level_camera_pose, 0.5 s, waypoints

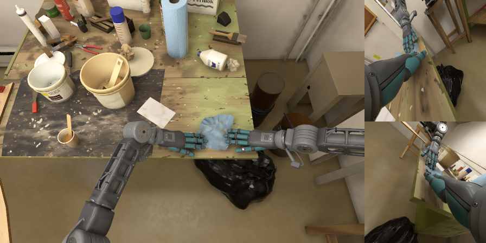R 235 820 301, -16 98 14, -95 -19 24, 30, tips 55 104 75, 27 144 97, 4 154 101, -18 145 97. L -43 818 299, 11 99 11, -99 11 -4, 34, tips 56 -104 74, 28 -147 92, 3 -159 95, -18 -146 96. Base. Camera 1587, -3 89 46, 100 4 0
R559705325484598514405481524030t500500500i500500500m500500500r500500500 L489704325511599511401511496034t500500500i500500500m500500500r500500500 B500500500

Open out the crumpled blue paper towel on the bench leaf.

R561710324493599511404491525015i499484514m502478519 L480706324508599510400508495017i498508510m501512514r500503504
